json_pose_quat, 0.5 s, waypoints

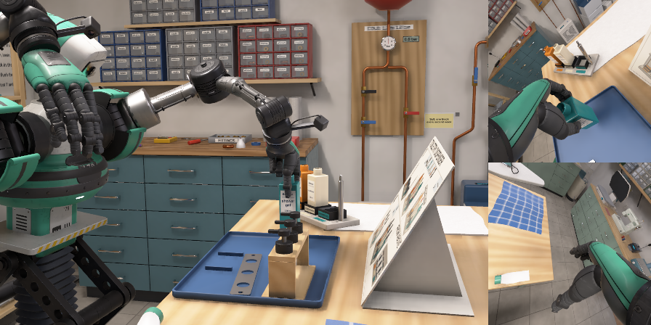R 427 -421 335, 0 0 -100, 91 -43 0, 96, tips 15 -12 123, 21 106 124, 4 106 125, -13 107 122, -28 104 102. L 546 213 145, 0 0 -100, 13 -99 0, 39, tips 15 -18 124, 23 -72 126, 6 -72 126, -10 -42 56, -22 -41 51. Camera 964 -1091 435, -38 91 -16, 93 38 -2
{"right": {"position": [0.427, -0.421, 0.335], "rotation": [0.001, -0.844, -0.536, -0.002], "gripper": 0.096, "thumb": [0.015, -0.012, 0.123], "index": [0.021, 0.106, 0.124], "middle": [0.004, 0.106, 0.125], "ring": [-0.013, 0.107, 0.122], "little": [-0.028, 0.104, 0.102]}, "left": {"position": [0.546, 0.213, 0.145], "rotation": [0.001, 0.998, 0.064, -0.001], "gripper": 0.039, "thumb": [0.015, -0.018, 0.124], "index": [0.023, -0.072, 0.126], "middle": [0.006, -0.072, 0.126], "ring": [-0.010, -0.042, 0.056], "little": [-0.022, -0.041, 0.051]}}

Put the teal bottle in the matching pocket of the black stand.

{"right": {"position": [0.427, -0.421, 0.336]}, "left": {"position": [0.577, 0.378, 0.245], "rotation": [0.001, 0.988, -0.155, -0.002], "gripper": 0.024, "thumb": [0.016, -0.040, 0.120], "index": [0.022, -0.062, 0.124], "middle": [0.006, -0.061, 0.122], "ring": [-0.010, -0.042, 0.057], "little": [-0.021, -0.041, 0.051]}}
